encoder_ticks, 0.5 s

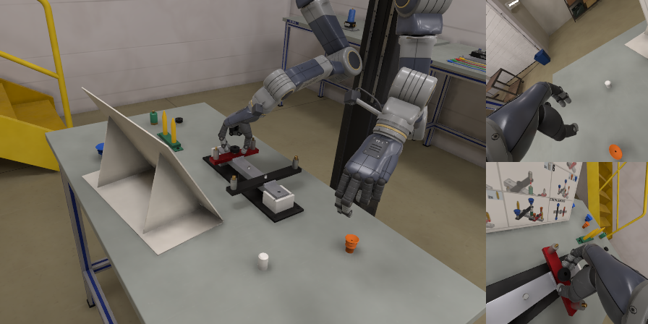R joints 70 -34 -82 91 -69 -72 73, 379 -82 80, 0 0 -100, 60 -80 0, 36, tips 15 21 124, 24 72 125, 6 72 125, -10 40 63, -21 39 57. L joints 70 12 -36 109 18 -83 -15, 420 399 195, 0 0 -100, -97 -24 0, 44, tips 15 -17 124, 23 -76 126, 6 -76 125, -10 -40 66, -21 -39 59. Torso joints 769. Base. Camera 962 792 635, -50 -71 -50, -83 55 5
2845,1660,1120,3080,1266,1226,2874,36,15,21,124,24,72,125,6,72,125,-10,40,63,-21,39,57,2846,2185,1634,3287,2254,1107,1883,44,15,-17,124,23,-76,126,6,-76,125,-10,-40,66,-21,-39,59,769,0,0,2048

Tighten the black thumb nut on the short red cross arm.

2443,1805,1485,3244,1749,1421,2244,37,15,20,124,24,72,125,6,72,125,-10,40,66,-22,39,60,2845,2186,1634,3285,2254,1109,1883,45,15,-18,124,24,-77,126,6,-77,125,-10,-40,66,-21,-39,58,769,0,0,2048
